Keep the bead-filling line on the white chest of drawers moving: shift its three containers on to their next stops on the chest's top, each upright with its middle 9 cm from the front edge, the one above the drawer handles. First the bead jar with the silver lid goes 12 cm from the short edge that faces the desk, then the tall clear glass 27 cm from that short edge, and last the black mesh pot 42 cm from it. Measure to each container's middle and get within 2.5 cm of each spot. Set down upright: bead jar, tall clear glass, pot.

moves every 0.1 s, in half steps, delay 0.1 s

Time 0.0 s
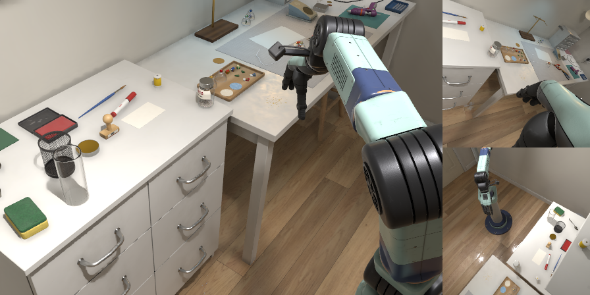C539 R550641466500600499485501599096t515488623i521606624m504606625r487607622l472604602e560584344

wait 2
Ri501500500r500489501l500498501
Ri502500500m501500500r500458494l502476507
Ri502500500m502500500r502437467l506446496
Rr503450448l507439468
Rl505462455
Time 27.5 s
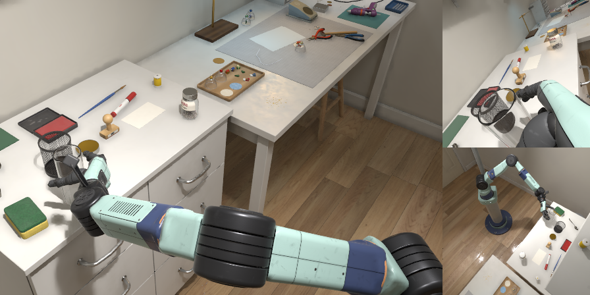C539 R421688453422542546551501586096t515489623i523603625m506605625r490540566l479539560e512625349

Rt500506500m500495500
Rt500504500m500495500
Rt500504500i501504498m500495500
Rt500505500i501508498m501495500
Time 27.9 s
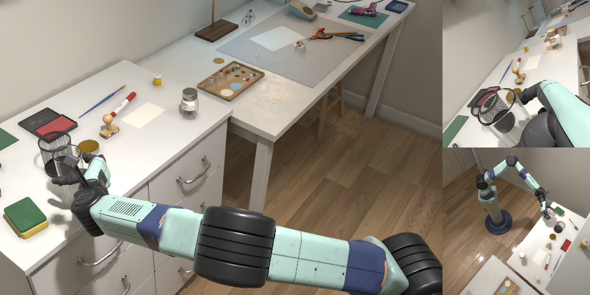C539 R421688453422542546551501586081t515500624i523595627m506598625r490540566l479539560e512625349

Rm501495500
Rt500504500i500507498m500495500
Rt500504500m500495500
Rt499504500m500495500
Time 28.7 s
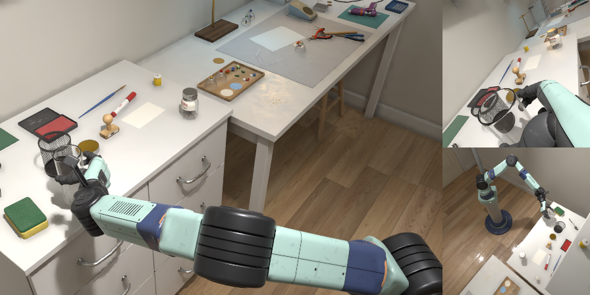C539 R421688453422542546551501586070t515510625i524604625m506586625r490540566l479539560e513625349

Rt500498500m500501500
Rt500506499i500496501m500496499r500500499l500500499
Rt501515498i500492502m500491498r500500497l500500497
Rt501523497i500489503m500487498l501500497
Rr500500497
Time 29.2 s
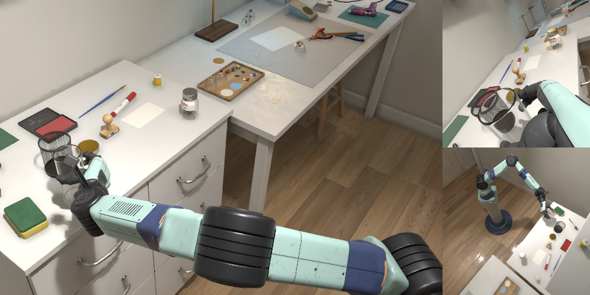C539 R421688453422542546551501586063t515514624i523598627m506585625r490540564l478539558e512625349

Rt501521497i499493501m500485498r500500497l501501498
Rt500519497m500483497l500500498
Ri500497500r500500497l500500498
Rr500500497l500500498
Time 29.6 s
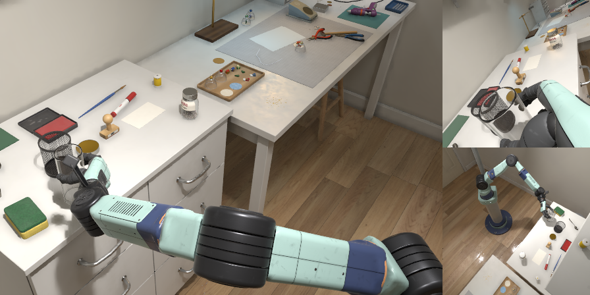C539 R421688453422542546551501586057t516515624i523589628m506586625r490540561l479540555e512625349

hold
Rt500520496r500501498l500501498
R500498502
R500496502
R500492500r499501498l500501499
R500488500
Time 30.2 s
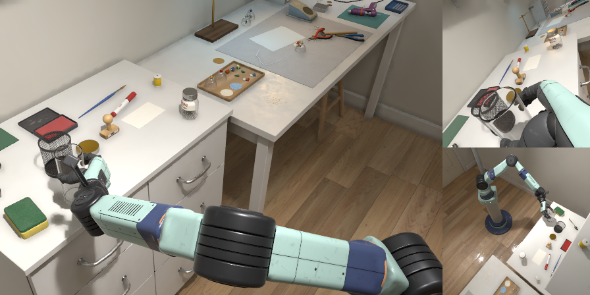C539 R421688453422542546551501586057t516516624i523589628m506586625r491541558l479541552e513625350

R500482498
R500476502
R501472504
R506470511
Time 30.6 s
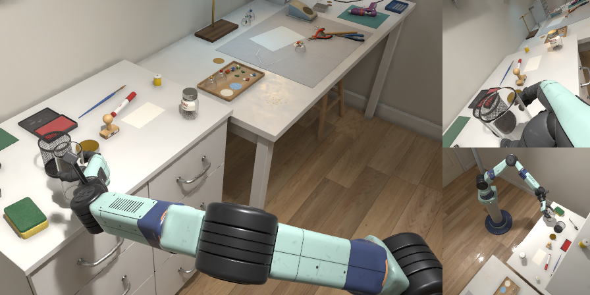C539 R421686453422542546551501586057t515516624i523589628m506586625r490542556l478542551e513623350

R511472516
R519476527
R526482534
R531486541
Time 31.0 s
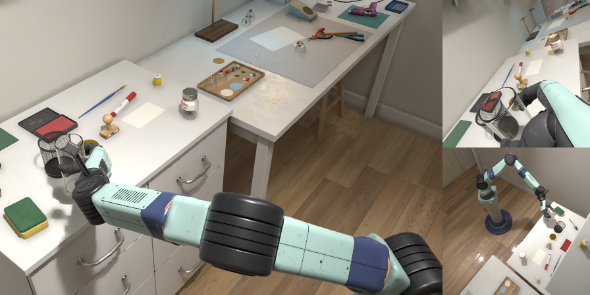C539 R423681455422542546551501586057t515516624i523589628m506586625r490542556l478542551e515620351

R534488547500502502500
R535492551500504502500
R537494553
R540496556500506500500
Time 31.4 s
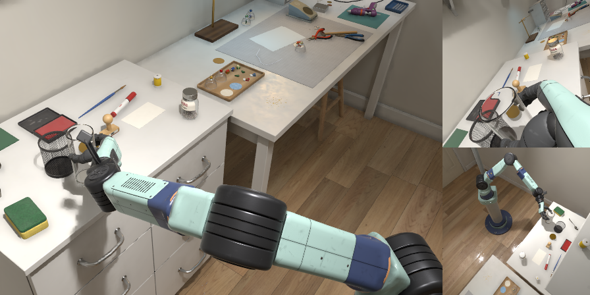C539 R428679462422541547552501586057t515516624i523589628m506586625r490542556l478542551e515619353

R542496558500506500500
R543494560500508500500
R545494561500508500500
R547496563500510500500
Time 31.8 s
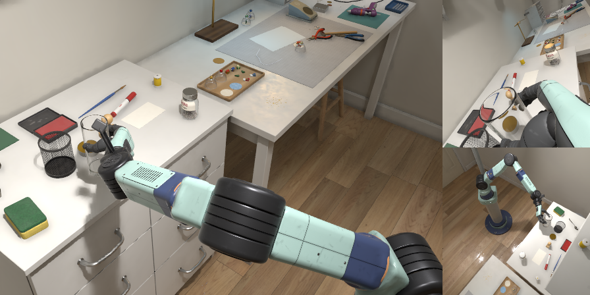C539 R435679472423541549554501584057t515516624i523589628m506586625r490542556l478542551e515619356

R545498563500510500500
R543500564500510500500
R546500565500510500500
R546500565500510500500
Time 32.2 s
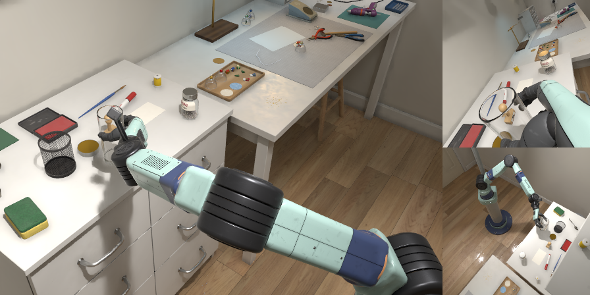C539 R442679482426541553559501581057t515516624i523589628m506586625r490542556l478542551e514619361

R546500567500510500500
R544500568500510500500
R544500566500508500500
R543500562500508500500
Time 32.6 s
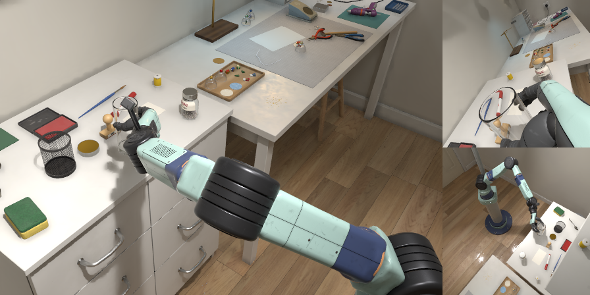C539 R450679494429542557563501578057t515516624i523589628m506586625r490542556l478542551e513619367

R543502560500506500500
R542502558500506500500
R542504554t500519497m500482497r500501500l500500499
R539506548500504500500
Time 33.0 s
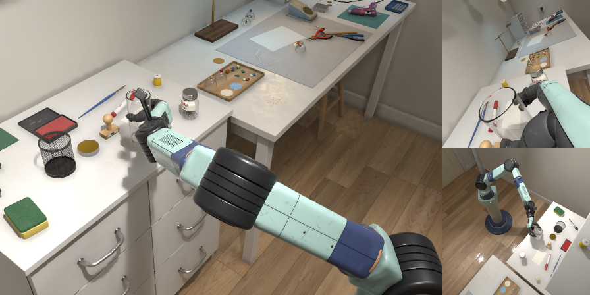C539 R457679504431542560566501575057t515516624i523589628m506586625r490542556l478542551e513620373

R536508547
R531512541
R527514538
R521518531
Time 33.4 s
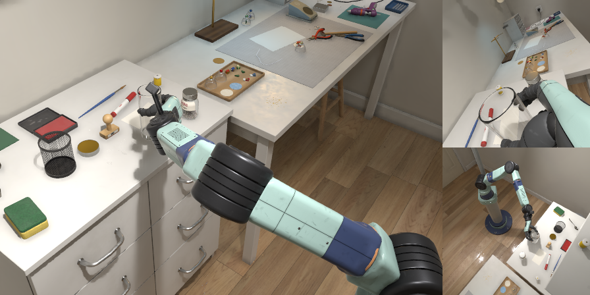C539 R463681512432542561567501574057t515516624i523589628m506586625r490543556l478542551e512622378

R514524522
R511526514
R505524507
R502520502
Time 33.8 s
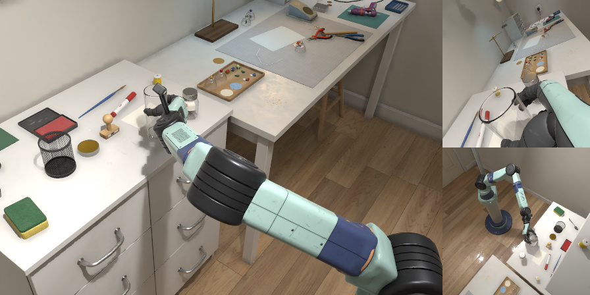C539 R466684516432542561567502574057t514516624i523589628m506586625r490543556l478542551e510627380

R500518500
R500514498
R500510500
hold
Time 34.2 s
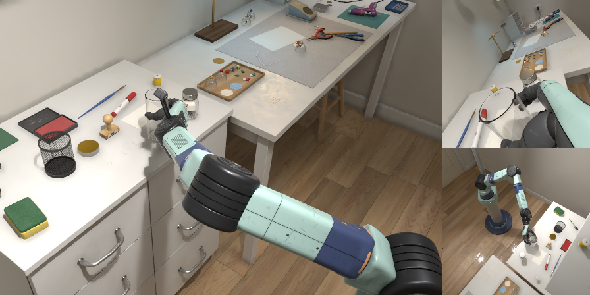C539 R466688516432542561567501574057t514516624i523589628m506586625r490543556l478542551e508630379

hold
hold
Rt500510499m500490499
Rt500501500m500499500
Rt500498500i500502500m500502500
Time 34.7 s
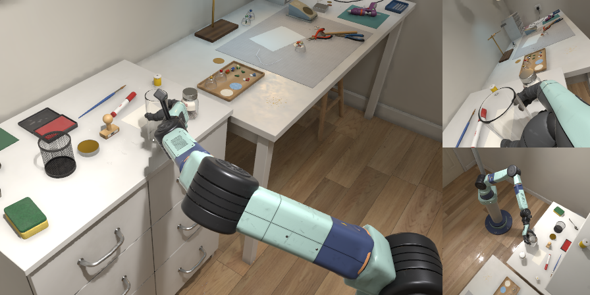C539 R466688516433542561567501574058t515515625i523589628m507586625r490543556l478542551e508631379

R500502500t500497500i500504500m500504500
Rt500487500i500507499m500509500r500499502l500499501
Rt500471497i500509498m500519500l500499503
Rt500477498i500510498m500515500r500498506l501498506
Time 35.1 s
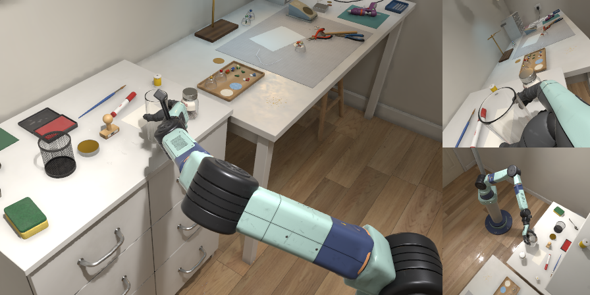C539 R466688516432542561567501574073t515506625i523594628m507594626r490542557l478541551e508631379

Ri500509497r500499504l501500504
Rt500499500i500506498l500500502
Rr500500502l500500502
Ri500502500
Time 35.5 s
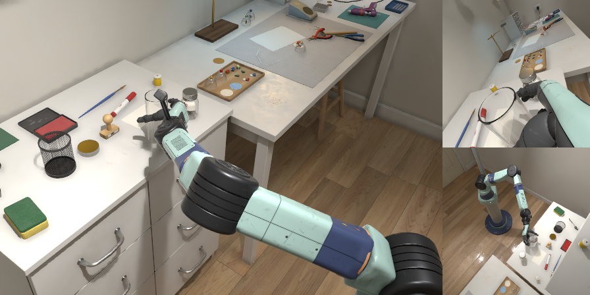C539 R466688516432542561567501574096t515487623i523605625m507606626r490541562l478540556e508631379

Rr500500502
R502498498r500500502l500500502
R505496495r500500502
R514492487r500500502
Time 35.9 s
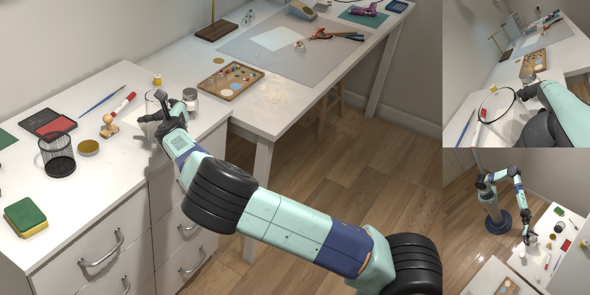C539 R466688516432542561567501574096t515488623i523604625m507606626r490541564l478540558e508631379

R525484478l501499501
R537478467
R546472460
R549472455
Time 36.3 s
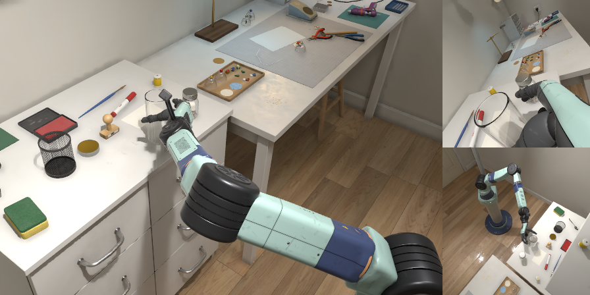C539 R470686512432542561567501574096t515488623i523604625m507606626r490541566l479539560e508630375

R547472456
R540476461
R528482473
R517488483
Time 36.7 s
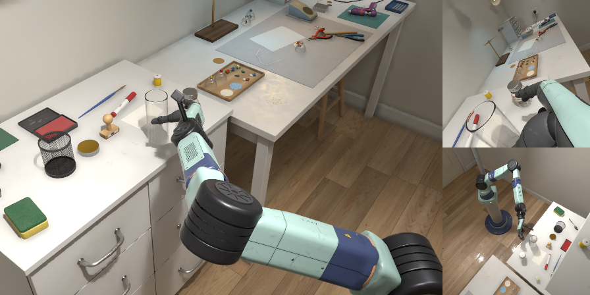C539 R478681505432542561567501574096t515488623i523604625m507606626r490541566l479539560e508630364

hold
hold
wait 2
R500500498
R497500494
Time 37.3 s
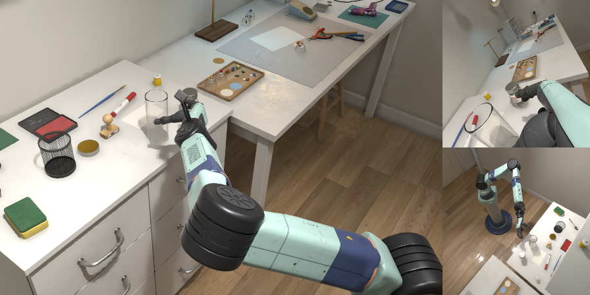C539 R479680504432542561567501574096t515488623i523604625m507606626r490541566l479539560e508629361

R494498489
R491498481500498500500
R487496474500496500500
R484496466
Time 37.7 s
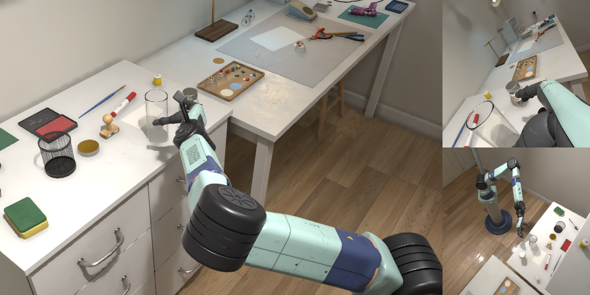C539 R478680502432542561567501574096t515488623i523604625m507606626r490541566l479539560e509628360

R477494457500494498500
R474492452500494498500
R464490445500492498500
R459490440500492500500
